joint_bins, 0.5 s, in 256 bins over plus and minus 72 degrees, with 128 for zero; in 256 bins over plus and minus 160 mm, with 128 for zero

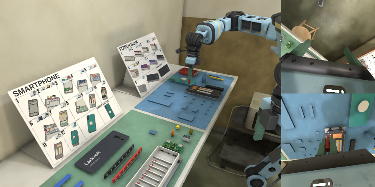R joints 113 60 -104 109 -93 79 62, 460 -320 923, 0 0 -100, -24 -97 0, 11. L joints 124 93 -90 138 -80 100 -119, 290 389 1041, 0 0 -100, -25 97 0, 110. Torso joints 454. Base. Camera 530 855 1418, 16 -87 -46, -98 -17 0

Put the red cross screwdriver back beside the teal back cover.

128 128 127 128 128 128 41 9 128 128 128 128 128 128 128 255 128 128 128 128
